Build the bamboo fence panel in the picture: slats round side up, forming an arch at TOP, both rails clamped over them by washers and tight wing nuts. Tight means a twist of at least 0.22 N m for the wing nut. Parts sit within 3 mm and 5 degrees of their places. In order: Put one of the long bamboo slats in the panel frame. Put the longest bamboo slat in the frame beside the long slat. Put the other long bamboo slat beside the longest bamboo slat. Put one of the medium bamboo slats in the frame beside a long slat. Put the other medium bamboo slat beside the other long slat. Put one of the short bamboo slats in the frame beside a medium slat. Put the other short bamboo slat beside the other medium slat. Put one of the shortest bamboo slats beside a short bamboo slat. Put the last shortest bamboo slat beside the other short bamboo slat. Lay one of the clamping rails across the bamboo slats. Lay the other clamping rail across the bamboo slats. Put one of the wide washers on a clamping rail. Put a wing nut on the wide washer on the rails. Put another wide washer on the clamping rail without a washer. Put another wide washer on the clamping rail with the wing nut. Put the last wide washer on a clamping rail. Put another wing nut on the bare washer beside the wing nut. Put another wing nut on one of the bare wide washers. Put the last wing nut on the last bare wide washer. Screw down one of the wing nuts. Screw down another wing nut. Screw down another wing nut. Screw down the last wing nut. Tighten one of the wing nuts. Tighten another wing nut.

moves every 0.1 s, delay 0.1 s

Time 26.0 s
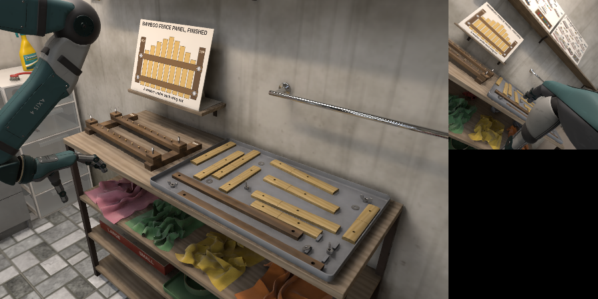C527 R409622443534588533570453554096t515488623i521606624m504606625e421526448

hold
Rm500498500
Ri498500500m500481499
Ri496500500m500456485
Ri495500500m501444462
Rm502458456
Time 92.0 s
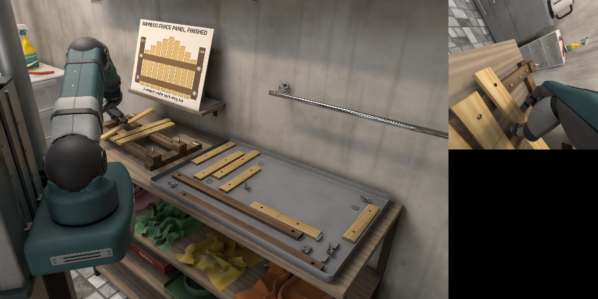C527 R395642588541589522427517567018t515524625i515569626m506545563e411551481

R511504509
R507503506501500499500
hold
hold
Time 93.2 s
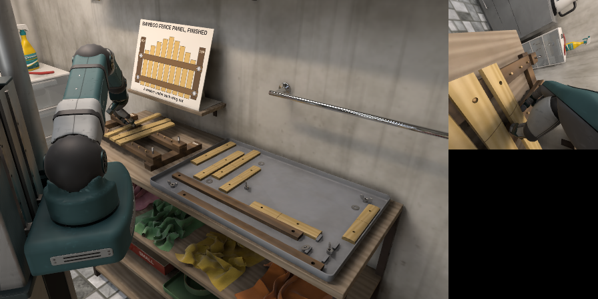C527 R399645592543587524427518566018t515524625i515569626m506545563e413556484

hold
R501500499t500520495
R501501500
R500501501
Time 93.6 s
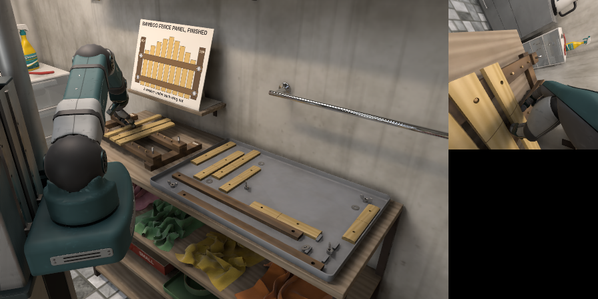C527 R399646592543587524427518566018t515524625i515569626m506545563e413556484

R500501501
hold
R500501500
hold
R501501499
R501502499
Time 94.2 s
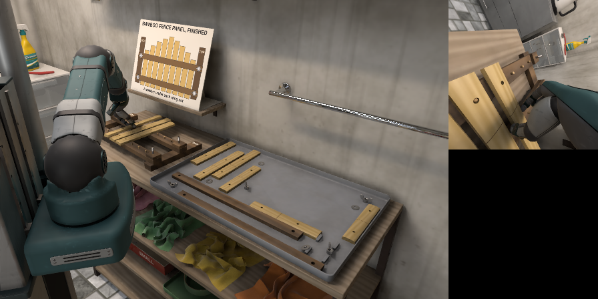C527 R399646592543587524427518566018t514524624i515569626m506545563e413556484

hold
hold
R500500500
hold
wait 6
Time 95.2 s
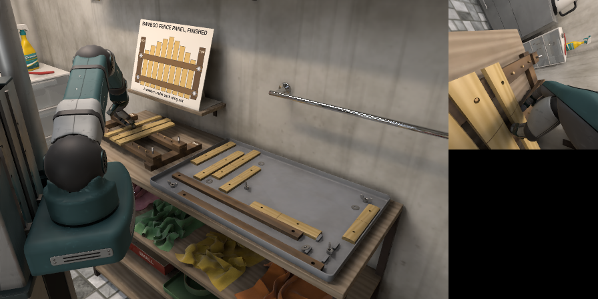C527 R399646592543587524427518566018t514524624i515569626m506545563e413556484

Rt501513497i502486497
R501501500t501504499i501496499
R501502500t500499500i500501500
Rt500496500i500503500
Rt500494500i500505500m500500501
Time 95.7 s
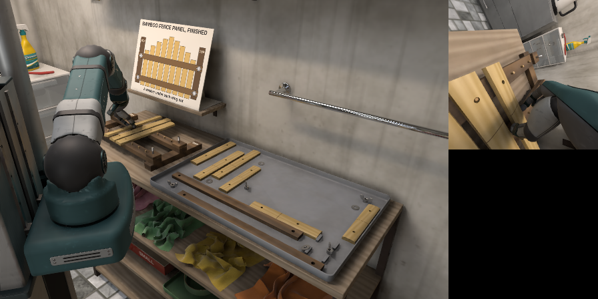C527 R400646592543587524427518566019t514524624i515572626m506545563e413556484

Rt500491500i500506499m500499505
Rt501490500i501503499m500500506
Rt501490501m500500506
Rt501489501i500499500m500500506
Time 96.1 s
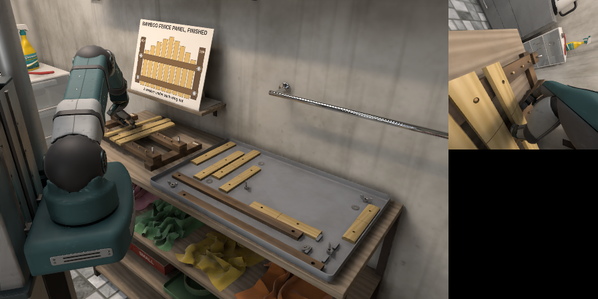C527 R399646592543587524427517566022t514523623i515577625m506544567e413556484

Rt502489501m500499505
Rt502488501
R501501498
R501500498t502487502m500500501
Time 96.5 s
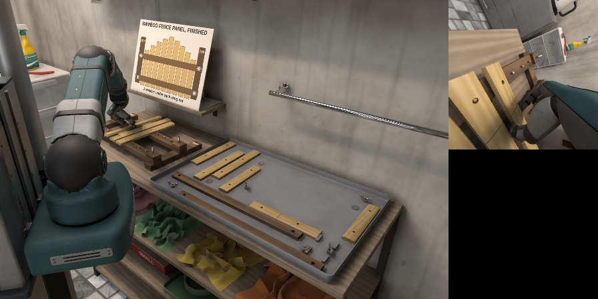C527 R399646592543587525427517566023t514522623i515576625m506543573e413556484

R501497498t502487502
R501493498
R501485496t500498500
R501479494t499507499
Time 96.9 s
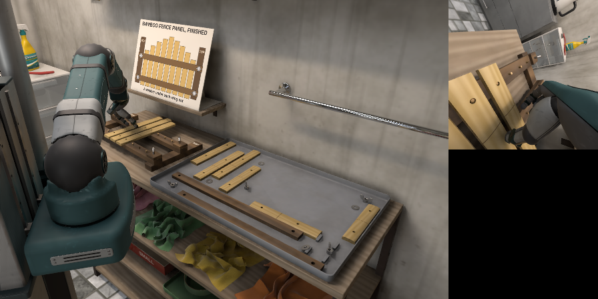C527 R400644592543587524427518566035t516509625i515576625m506543574e413555483

R501474491t499508499
R501473489t499506499
R501478491t500503500
R501486494
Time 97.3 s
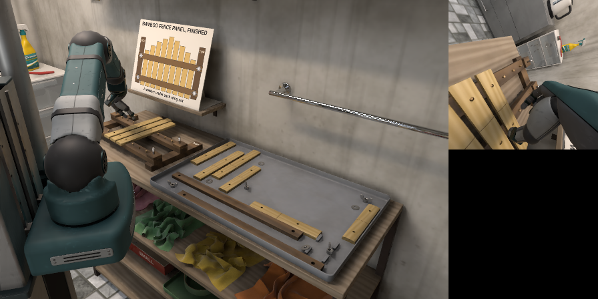C527 R400635589543587525427517566028t515517624i515576625m506543574e414547480

R501494497
hold
hold
R501500498500501501500t500501500i500499500
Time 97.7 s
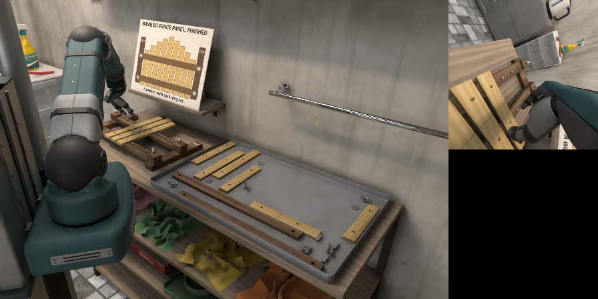C527 R400631587543587524427517566027t515518624i515576625m506543574e414544478

R507498489500504503500t500503500i500497500
R515496479500509505500t500508499i501492499m500500498
R524495467501513508500t500503500i500497500m499500500
R529496460501517510500t500499500i500501500
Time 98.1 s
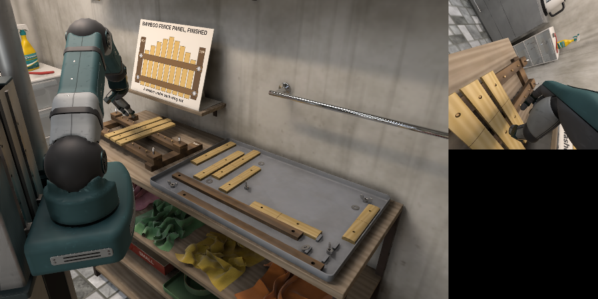C527 R404631581540589521432514572020t515523624i515571625m506543573e416539475

R532497456501519511500m500500501
R532498456500519511500
R533499455500519511500
R533499456501519510500
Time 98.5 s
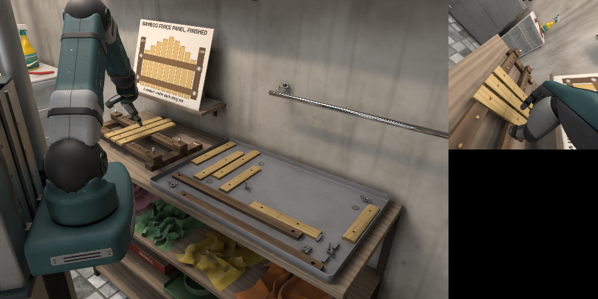C527 R415630565532594514449504586023t515520624i515573625m506543574e421525464

R530499460501517509500
R526499467501515508500
R520500475500512506500
R515500482500509504500
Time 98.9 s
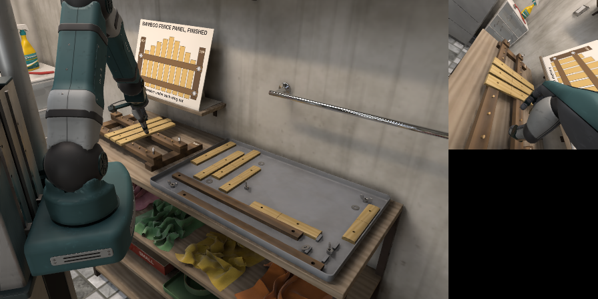C527 R426630549522597510472497596024t515520624i515574625m506543574e426517454

R509500490
R504500497500502501500
R501500500
hold
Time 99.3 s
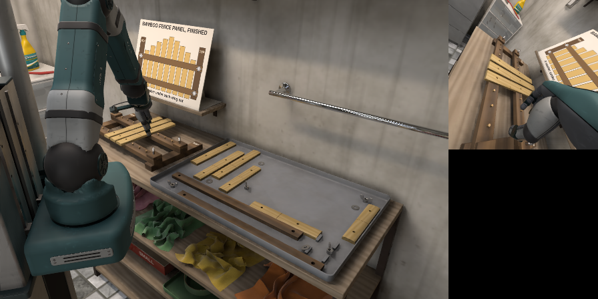C527 R430630544518598508480495598024t515520624i515574625m506543574e428515451

hold
B500500495
B500500486
B500500475
R501500500 B500500464
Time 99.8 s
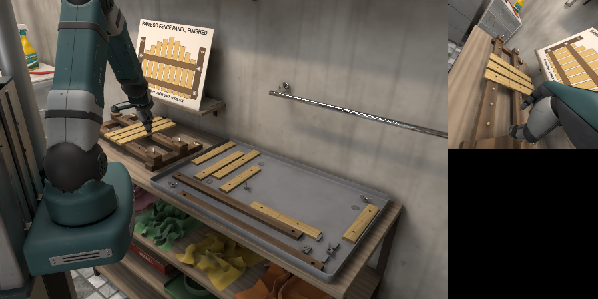C527 R432630544518598508482496598024t515520624i515574625m506543574e429515451

B500500455
R501500499 B500500446
B500500438
B500500431
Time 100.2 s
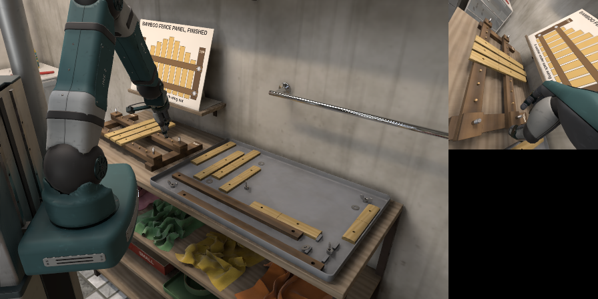C527 R450630540519598505494496600024t515520624i515574625m506543574e435515449

R501500500 B500500426
B500500421
B500500417
B500500416
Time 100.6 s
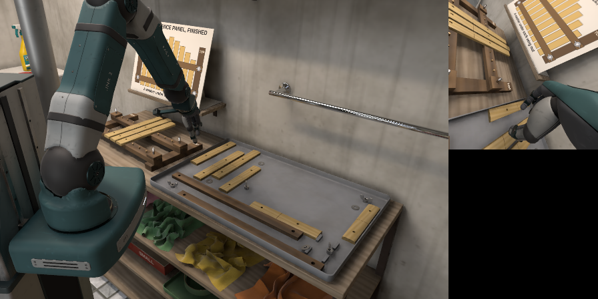C527 R478630529520598501515496599024t515520624i515574625m506543574e444515443

B500500415
B500500416
B500500418
B500500422
